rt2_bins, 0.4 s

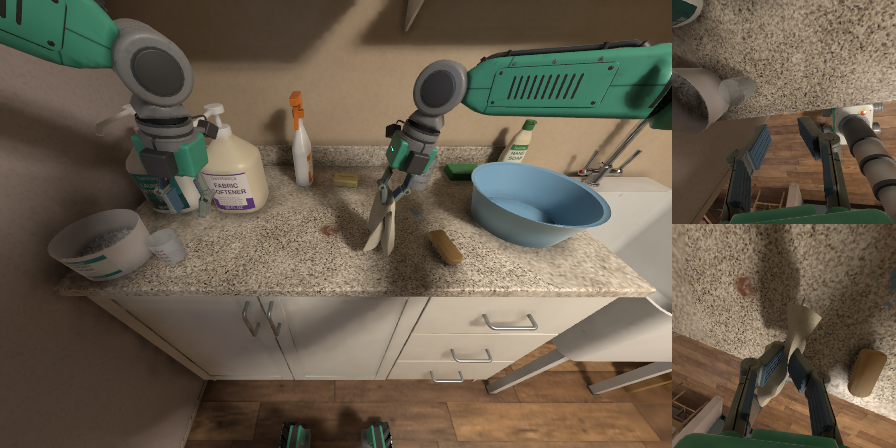R 528 -112 1047, 0 24 -97, 6 -97 -24, 4. L 448 263 1086, 0 20 -98, 0 -98 -20, 34. Base. Head 0 42. Camera 127 1 1338, 74 0 -67, 0 -100 0

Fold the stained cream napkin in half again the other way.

0 131 86 119 164 131 128 241 128 126 128 128 128 128 180 128 128 128 128 128
